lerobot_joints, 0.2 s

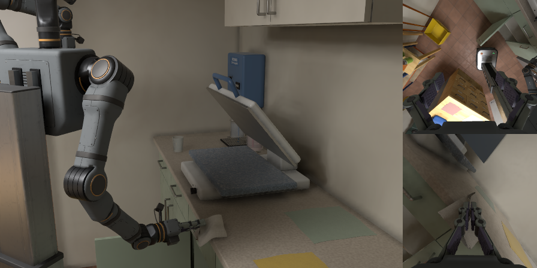R joints -33 3 77 -139 -49 -71, 333 -343 25, 87 -48 -6, -30 -64 71, 2. L joints 3 145 111 144 -76 12, 402 338 518, 0 0 -100, 0 -100 0, 106. Torso joints 936. Camera -775 -1001 685, 84 49 -25, 50 -86 -1
{"right_j1.pos": -33.3, "right_j2.pos": 2.5, "right_j3.pos": 76.9, "right_j4.pos": -138.6, "right_j5.pos": -49.2, "right_j6.pos": -70.8, "right_grip.pos": 2, "left_j1.pos": 3.2, "left_j2.pos": 144.7, "left_j3.pos": 111.2, "left_j4.pos": 143.5, "left_j5.pos": -76.1, "left_j6.pos": 12.4, "left_grip.pos": 100, "t1.pos": 935.9}

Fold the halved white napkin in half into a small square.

{"right_j1.pos": -34.7, "right_j2.pos": 5.5, "right_j3.pos": 78.5, "right_j4.pos": -140.6, "right_j5.pos": -48.4, "right_j6.pos": -77.0, "right_grip.pos": 0, "left_j1.pos": 3.3, "left_j2.pos": 144.7, "left_j3.pos": 111.2, "left_j4.pos": 143.5, "left_j5.pos": -76.0, "left_j6.pos": 12.4, "left_grip.pos": 100, "t1.pos": 935.9}
